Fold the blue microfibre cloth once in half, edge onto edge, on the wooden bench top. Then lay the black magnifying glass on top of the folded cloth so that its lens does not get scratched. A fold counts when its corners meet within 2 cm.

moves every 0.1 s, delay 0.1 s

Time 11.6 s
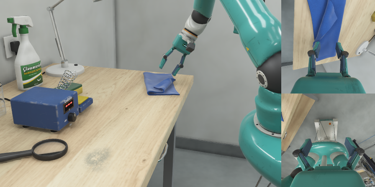C521 R601544535500600500588500548096e666472506 L529578535450587498413450496048e556488476

L504483478500500485500
L499487469501500479500
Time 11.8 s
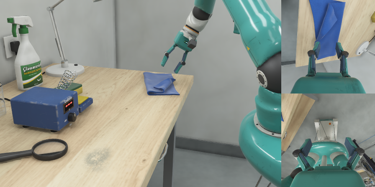C521 R601544535500600500588500548096e666472506 L531575533455589498411455496048e556485472

L497491465501499476500
L496491465501499476500
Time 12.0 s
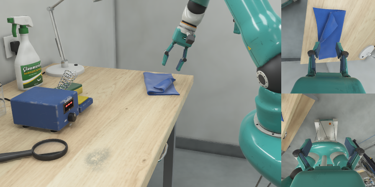C521 R601544535500600500588500548096e666472506 L531572527468595499405468496048e553482464

L497492471500500480500
L498494479500500485500
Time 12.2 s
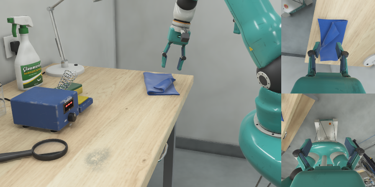C521 R601544535500600500588500548096e666472506 L530571519485599500401485495048e550480456

L500496489500500491500
L500498496
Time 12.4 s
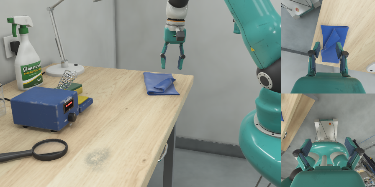C521 R601544535500600500588500548096e666472506 L530570514497600500400497495048e548479452

hold
L500499499
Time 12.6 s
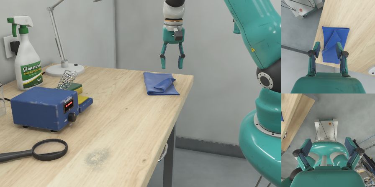C521 R601544535500600500588500548096e666472506 L530569513500600500400500495048e548479451

hold
L499502500500503500540
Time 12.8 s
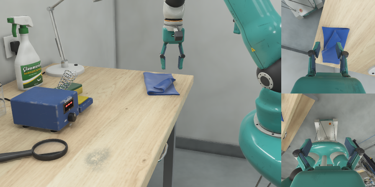C521 R601544535500600500588500548096e666472506 L530569513500600500400500495048e548479451

L497507502500508500540
L494515504500514500540
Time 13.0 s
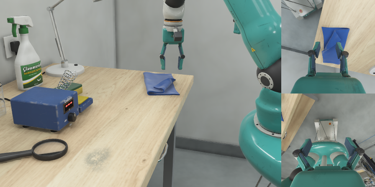C521 R601544535500600500588500548096e666472506 L529570513500600500400500498050e548480451

L491522505500521500540
L489527506500526500531
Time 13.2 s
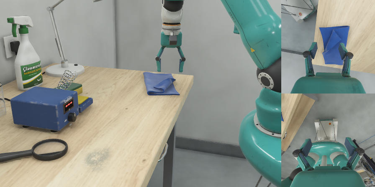C521 R601544535500600500588500548096e666472506 L528574515500600500401500511072e546481453

L489527507501527500500
L492526504501522500500
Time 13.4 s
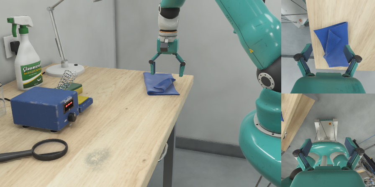C521 R601544535500600500588500548096e666472506 L525581516500600500405500531096e544484457

L498523501500515500500
L505519498500508501500
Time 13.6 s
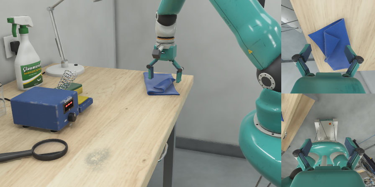C521 R601544535500600500588500548096e666472506 L524586517501600500410501545096e542487460

L512514495
L516507493501501500500
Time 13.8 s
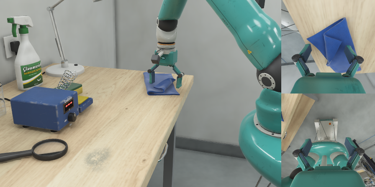C521 R601544535500600500588500548096e666472506 L525591516500600500413500549096e541488461

L518502491
L519499491500500500500
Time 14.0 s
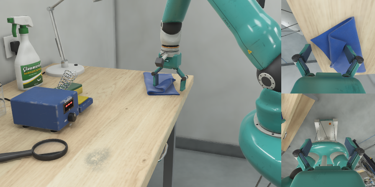C521 R601544535500600500588500548096e666472506 L529592515500600500413500549096e541488461

L519498491
L519498491
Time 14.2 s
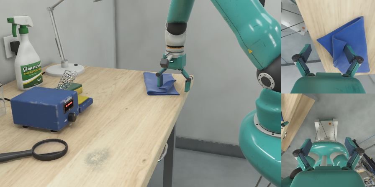C521 R601544535500600500588500548096e666472506 L533592513500600500413500549096e543486460

L519497491
L520495491
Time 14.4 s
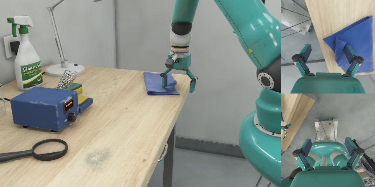C521 R601544535500600500588500548096e666472506 L537592511500600500413500549096e544485459

L520491491
L514482494
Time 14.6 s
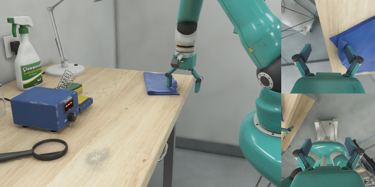C521 R601544535500600500588500548096e666472506 L541591509500600500413500549096e546483458

L502470498
L492462502
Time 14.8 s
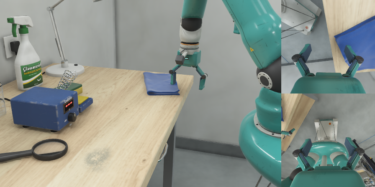C521 R601544535500600500588500548096e666472506 L544586508500600500413500549096e548481455

L488460504
L489466504
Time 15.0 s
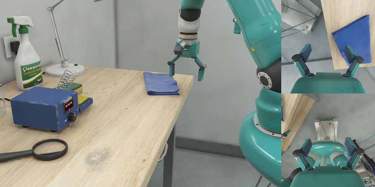C521 R601544535500600500588500548096e666472506 L541578509500600500413500549096e550478451

L492476503
L496486501
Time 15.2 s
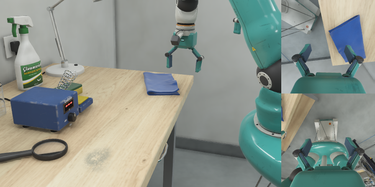C521 R601544535500600500588500548096e666472506 L539571510500600500413500549096e551477449

hold
hold
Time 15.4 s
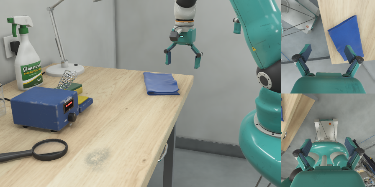C521 R601544535500600500588500548096e666472506 L539569510500600500413500549096e551477448

hold
L501504498
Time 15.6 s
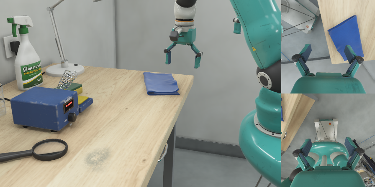C521 R601544535500600500588500548096e666472506 L539569510500600500413500549096e551477448

L502510496
L505520492
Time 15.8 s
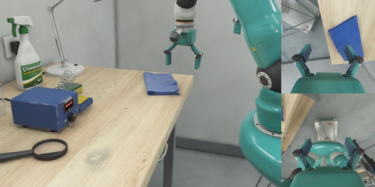C521 R601544535500600500588500548096e666472506 L539571510500600500413500549096e551477448

L507528489
L508531488
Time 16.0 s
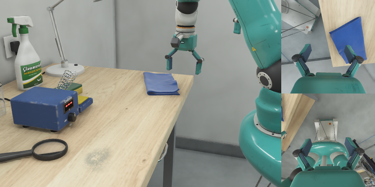C521 R601544535500600500588500548096e666472506 L540576508500600500413500549096e550477448

L508529489
L509523490
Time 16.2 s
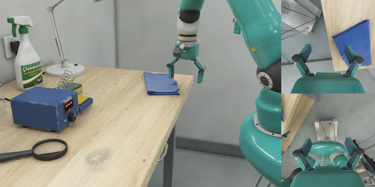C521 R601544535500600500588500548096e666472506 L542583505500600500413500549096e549478450

L509516492
L509512494
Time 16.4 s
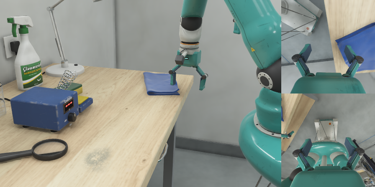C521 R601544535500600500588500548096e666472506 L544588503500600500413500549096e548479451

L508510494
L507507495
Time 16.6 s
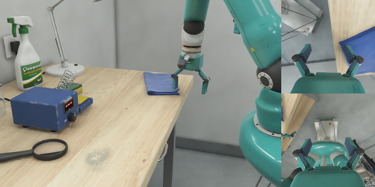C521 R601544535500600500588500548096e666472506 L545590502500600500413500549096e548480453

L506505496
hold
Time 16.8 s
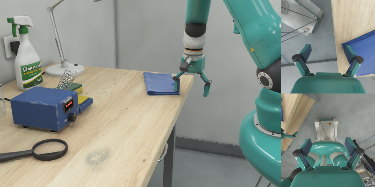C521 R601544535500600500588500548096e666472506 L547592501500600500413500549096e548480453

L501499499
L501494499
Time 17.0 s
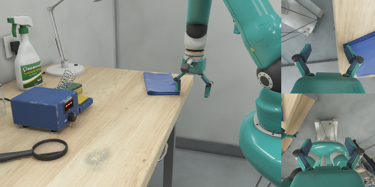C521 R601544535500600500588500548096e666472506 L547593501500600500413500549096e548480454

L501488499
L499480499
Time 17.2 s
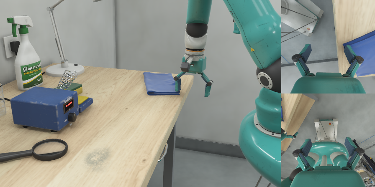C521 R601544535500600500588500548096e666472506 L548591501500600500413500549096e548480453

L495473501
L487469503
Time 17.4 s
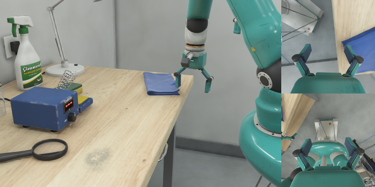C521 R601544535500600500588500548096e666472506 L547587501500600500413500549096e549478450

L480468504
L477469505
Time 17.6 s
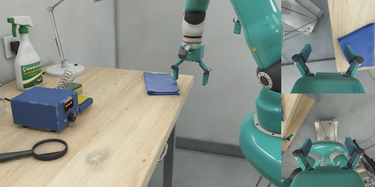C521 R601544535500600500588500548096e666472506 L544580502500600500413500549096e551477447

L479473505
L485480503
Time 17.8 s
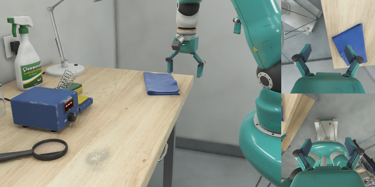C521 R601544535500600500588500548096e666472506 L539574503500600500413500549096e551476444

L490487502
hold
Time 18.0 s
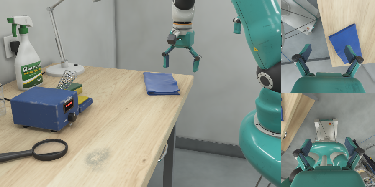C521 R601544535500600500588500548096e666472506 L536570503500600500413500549096e551476443

L499498500
hold
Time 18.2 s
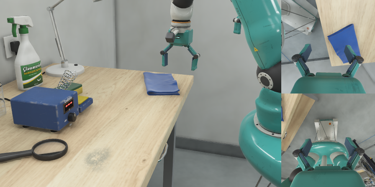C521 R601544535500600500588500548096e666472506 L535569504500600500413500549096e551476443

hold
L497499494500501500460
L494499487500502501460
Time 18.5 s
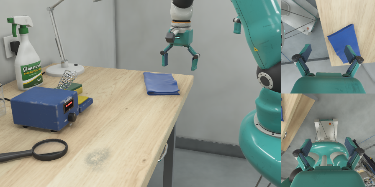C521 R601544535500600500588500548096e666472506 L535569504500600500413500549096e551476443

L488500476499504501460
L482501464499506501500
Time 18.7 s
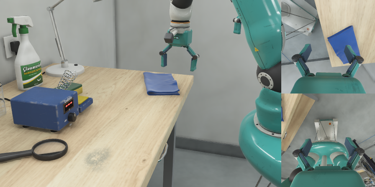C521 R601544535500600500588500548096e666472506 L534569501500600500414500550096e551475441

L476502454499508502460
L473502447498509502468
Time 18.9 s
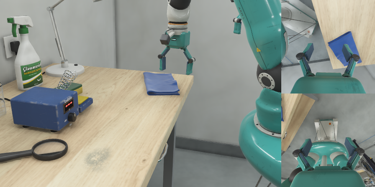C521 R601544535500600500588500548096e666472506 L530570494499600499416500554079e551475436

L472502444497509502500
L470503443498510502500
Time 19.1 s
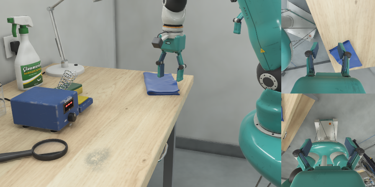C521 R601544535500600500588500548096e666472506 L524571483498600499420499560052e552474429

L469503444498510503500
L467502445497510503500
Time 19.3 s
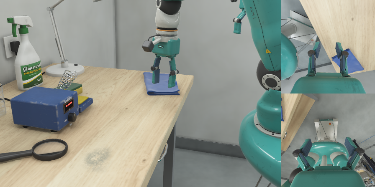C521 R601544535500600500588500548096e666472506 L518572471496600498424499565047e555473423

L463502448497509503500
L459502452498509502500
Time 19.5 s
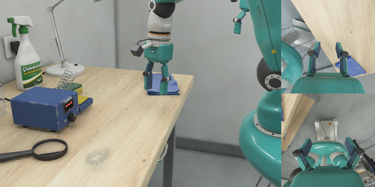C521 R601544535500600500588500548096e666472506 L511572459494600497429498571047e556473419

L455502455498508502500
L452502457498508502500
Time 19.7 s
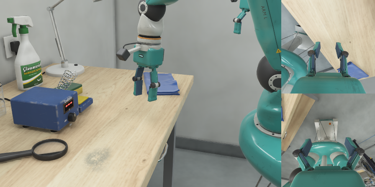C521 R601544535500600500588500548096e666472506 L503573448493600496434498575047e556473418

L451503457497508503500
L451503458497508503500
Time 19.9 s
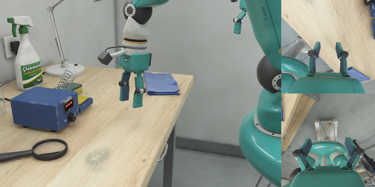C521 R601544535500600500588500548096e666472506 L493574439492600496439498579047e552475418

L451502458498508502500
L450502458498509502500
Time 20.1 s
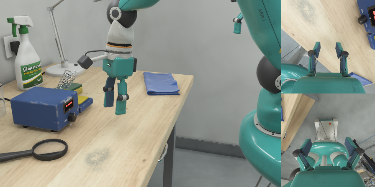C521 R601544535500600500588500548096e666472506 L483575430490599495443499582047e547477418

L450502458498509503500
L450503459498508503500
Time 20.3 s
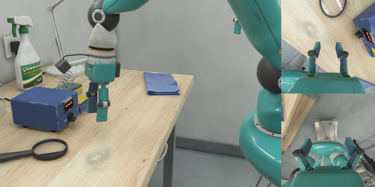C521 R601544535500600500588500548096e666472506 L472575420489599494449499586047e541481417

L447502465498507502500
L445502472498506502500
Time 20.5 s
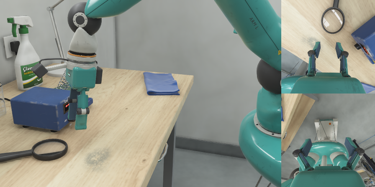C521 R601544535500600500588500548096e666472506 L462576411487599494454499589047e534487415

L448502483499505502500
L454501492
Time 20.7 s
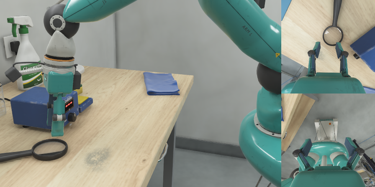C521 R601544535500600500588500548096e666472506 L450576405486599493458500591047e526495414

L467500497499501501500
L480500499499501501500
